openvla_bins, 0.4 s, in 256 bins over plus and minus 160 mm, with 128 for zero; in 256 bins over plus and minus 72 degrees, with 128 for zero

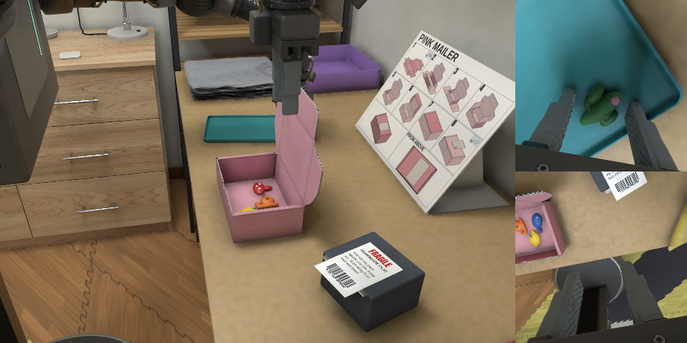R 37 -98 628, 0 85 52, 22 51 -83, 38. L 90 -109 1269, 0 85 52, 63 41 -66, 49. Base. Camera 585, 0 -85 -52

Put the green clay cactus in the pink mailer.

128 128 128 128 128 128 88 128 128 128 128 128 128 109 128 128 128
